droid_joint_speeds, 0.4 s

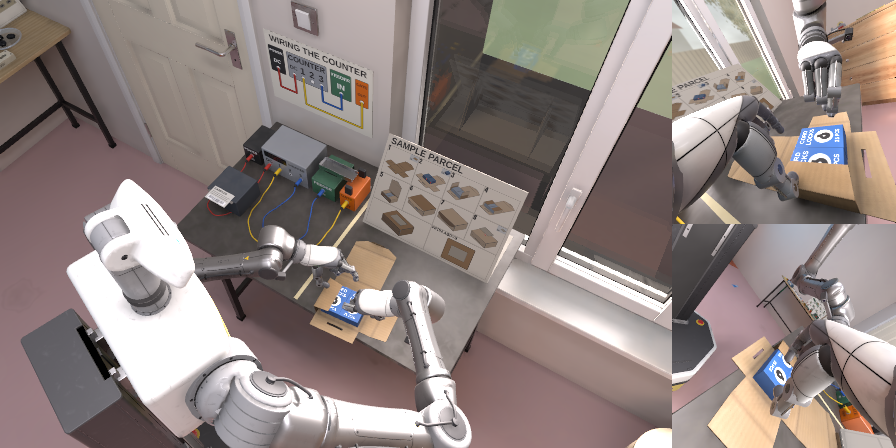R joints 42 37 -62 95 108 -60 -91, 478 -27 62, -1 36 -93, -63 72 29, 27, tips 15 20 123, 17 78 123, 7 47 80, -11 43 71. L joints -3 23 -33 117 25 -42 6, 494 82 65, 17 -37 -91, -79 50 -35, 47, tips 12 -8 129, 16 -94 134, 6 -47 80, -11 -44 71. Torso joints 808. Base. Camera 51 -558 1463, 33 47 -82, 79 -62 -4

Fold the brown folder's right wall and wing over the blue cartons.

[0.12, 0.07, -0.05, -0.20, -0.07, -0.03, 0.48, 0.76, 0.000, 0.000, 0.000, 0.000, 0.000, 0.000, 0.000, 0.000, 0.000, 0.000, 0.000, 0.000, 0.00, 0.00, 0.00, 0.00, 0.00, 0.00, 0.00, 0.46, 0.000, 0.001, 0.002, 0.000, 0.000, 0.000, 0.000, 0.000, 0.000, 0.000, 0.000, 0.000, 0.000, 0.000, 0.000, 0.000]
